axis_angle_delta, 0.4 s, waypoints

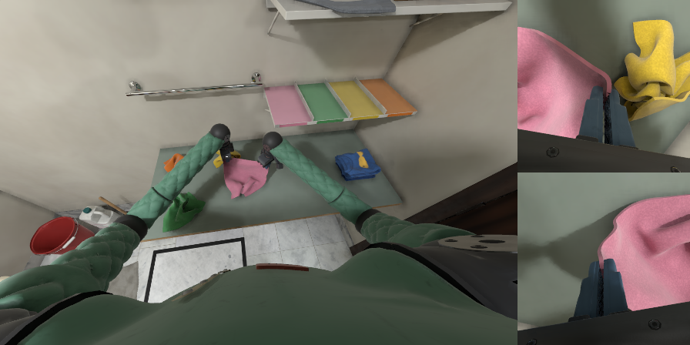R 678 -139 872, 15 5 -99, -56 83 -4, 3. L 757 67 873, 13 0 -99, 98 13 12, 4. Base. Head -9 54. Camera 135 -12 1603, 57 -9 -82, -15 -99 0

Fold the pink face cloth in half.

right position: 1.3 2.5 3.6; rotation: -0.28 -0.22 0.94 15.5; gripper: 0.1
left position: -0.9 3.1 3.7; rotation: 0.19 -0.84 -0.50 4.4; gripper: 0.3
base: 0.0 0.0 0.0
head: -0.1 -0.1
